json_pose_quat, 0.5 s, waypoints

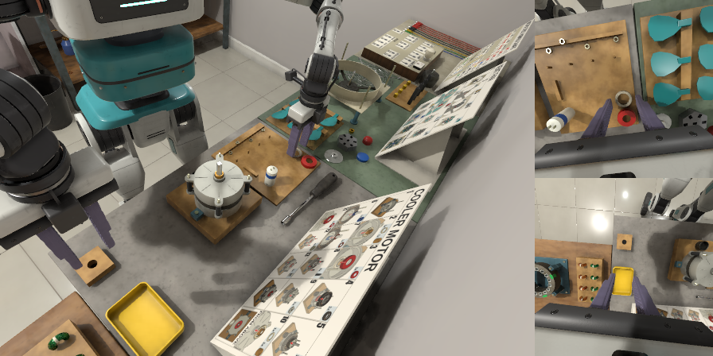R 521 -287 200, 0 0 -100, -13 99 0, 39. L 417 289 31, 0 0 -100, -19 98 0, 54. Base. Camera 815 -254 654, -43 48 -76, 62 77 13
{"right": {"position": [0.521, -0.287, 0.200], "rotation": [0.001, -0.065, 0.998, 0.001], "gripper": 0.039}, "left": {"position": [0.417, 0.289, 0.031], "rotation": [0.001, -0.097, 0.995, -0.002], "gripper": 0.054}, "base": [0.000, 0.000, 0.000]}

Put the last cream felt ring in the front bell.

{"right": {"rotation": [0.000, -0.067, 0.998, 0.001]}, "left": {"position": [0.416, 0.288, 0.017], "rotation": [-0.002, -0.097, 0.995, 0.001]}}
